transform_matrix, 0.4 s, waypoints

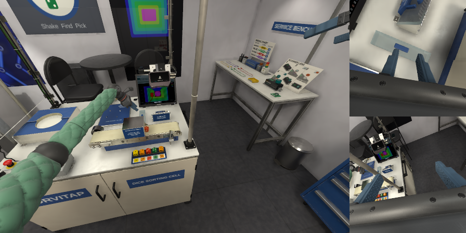R 508 -540 1543, 87 5 -49, -2 -99 -14, 110. L 1047 106 1015, 15 -53 -84, -98 -19 -5, 37. Base. Camera 149 -21 1603, 77 -15 -62, -19 -98 0
right matrix: 0.496 -0.023 0.868 0.508 -0.132 -0.990 0.049 -0.540 0.858 -0.139 -0.494 1.543; gripper: 0.110
left matrix: 0.132 -0.980 0.149 1.047 -0.829 -0.191 -0.526 0.106 0.544 -0.054 -0.838 1.015; gripper: 0.037
base: 0.000 0.000 0.000

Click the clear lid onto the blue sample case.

right matrix: 0.494 -0.022 0.869 0.507 -0.131 -0.990 0.050 -0.540 0.859 -0.138 -0.492 1.544
left matrix: 0.011 -1.000 0.005 1.074 -0.839 -0.012 -0.544 0.116 0.544 0.002 -0.839 0.970
